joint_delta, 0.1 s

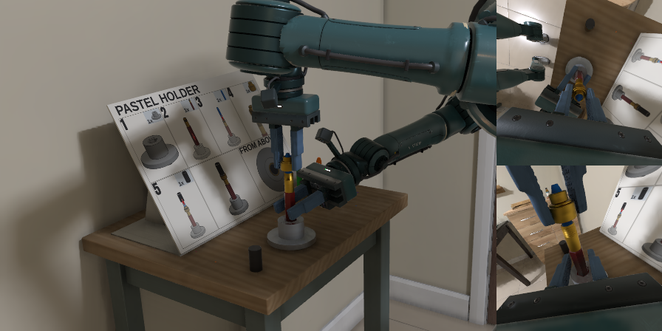R joints 36 39 -71 107 -147 11 14, 454 22 65, 48 84 -26, 87 -50 0, 32. L joints 100 16 -102 91 -81 81 157, 451 16 153, 0 0 -100, 99 -12 0, 25. Torso joints 383. Base. Camera 29 966 484, 44 -84 -31, -89 -45 -6

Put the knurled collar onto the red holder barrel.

L500500499500500499522497 B500500500
